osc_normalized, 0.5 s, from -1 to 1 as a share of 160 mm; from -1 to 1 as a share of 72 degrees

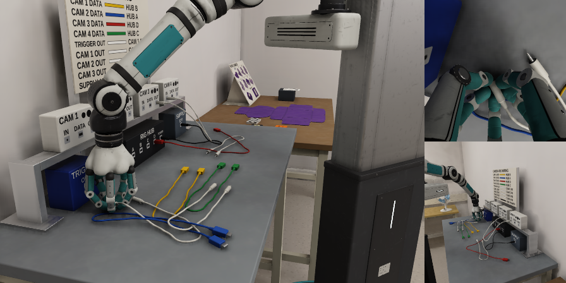R 76 691 16, 5 2 -100, -93 -36 -5, 18, tips 0 -19 145, 14 -4 143, 10 12 145, -10 12 144, -14 -4 143. Base. Camera -721 847 401, 85 -45 -29, -47 -88 0

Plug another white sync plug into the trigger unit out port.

[0.000, -0.004, -0.007, 0.000, 0.000, 0.000, 0.74, 0.000, -0.012, 0.008, 0.014, -0.007, 0.015, 0.010, 0.016, 0.012, -0.014, 0.011, 0.016, -0.020, -0.004, 0.013, 0.000, 0.000, 0.000]
